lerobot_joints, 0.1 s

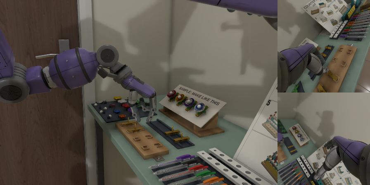R joints 89 43 -38 115 64 -102 35, 493 -163 372, 0 0 -100, 95 30 0, 96, tips 15 -12 123, 21 106 124, 4 106 125, -13 107 122. L joints 32 26 -17 107 40 -71 -16, 475 139 55, 4 -3 -100, -78 63 -5, 7, tips 16 -31 124, 16 -62 125, 6 -44 74, -10 -41 66. Torso joints 480. Base. Camera 83 -458 339, 51 82 -27, 85 -53 1
{"right_j1.pos": 88.7, "right_j2.pos": 43.5, "right_j3.pos": -37.6, "right_j4.pos": 114.9, "right_j5.pos": 64.1, "right_j6.pos": -101.9, "right_j7.pos": 35.0, "right_grip.pos": 100, "right_thumb_x.pos": 15.0, "right_thumb_y.pos": -12.0, "right_thumb_z.pos": 123.1, "right_index_x.pos": 21.1, "right_index_y.pos": 105.7, "right_index_z.pos": 124.2, "right_middle_x.pos": 4.0, "right_middle_y.pos": 106.2, "right_middle_z.pos": 125.3, "right_ring_x.pos": -12.5, "right_ring_y.pos": 106.7, "right_ring_z.pos": 121.6, "left_j1.pos": 31.8, "left_j2.pos": 25.5, "left_j3.pos": -16.6, "left_j4.pos": 106.9, "left_j5.pos": 40.2, "left_j6.pos": -71.1, "left_j7.pos": -15.7, "left_grip.pos": 7, "left_thumb_x.pos": 15.5, "left_thumb_y.pos": -31.0, "left_thumb_z.pos": 124.4, "left_index_x.pos": 15.5, "left_index_y.pos": -62.3, "left_index_z.pos": 125.3, "left_middle_x.pos": 6.5, "left_middle_y.pos": -44.0, "left_middle_z.pos": 74.0, "left_ring_x.pos": -10.1, "left_ring_y.pos": -40.5, "left_ring_z.pos": 65.8, "t1.pos": 480.4, "forward.pos": 0.0, "left.pos": 0.0, "turn_left.pos": 0.0}

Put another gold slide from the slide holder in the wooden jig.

{"right_j1.pos": 88.6, "right_j2.pos": 43.5, "right_j3.pos": -37.6, "right_j4.pos": 115.0, "right_j5.pos": 64.1, "right_j6.pos": -101.9, "right_j7.pos": 35.1, "right_grip.pos": 100, "right_thumb_x.pos": 14.9, "right_thumb_y.pos": -11.9, "right_thumb_z.pos": 123.1, "right_index_x.pos": 21.1, "right_index_y.pos": 105.6, "right_index_z.pos": 124.3, "right_middle_x.pos": 3.9, "right_middle_y.pos": 106.2, "right_middle_z.pos": 125.3, "right_ring_x.pos": -12.6, "right_ring_y.pos": 106.7, "right_ring_z.pos": 121.6, "left_j1.pos": 39.7, "left_j2.pos": 21.8, "left_j3.pos": -20.3, "left_j4.pos": 98.7, "left_j5.pos": 39.9, "left_j6.pos": -72.2, "left_j7.pos": -17.4, "left_grip.pos": 8, "left_thumb_x.pos": 15.5, "left_thumb_y.pos": -31.1, "left_thumb_z.pos": 124.4, "left_index_x.pos": 15.0, "left_index_y.pos": -62.6, "left_index_z.pos": 126.0, "left_middle_x.pos": 6.4, "left_middle_y.pos": -43.9, "left_middle_z.pos": 74.0, "left_ring_x.pos": -10.1, "left_ring_y.pos": -40.5, "left_ring_z.pos": 65.9, "t1.pos": 480.4, "forward.pos": 0.1, "left.pos": 0.1, "turn_left.pos": 0.0}
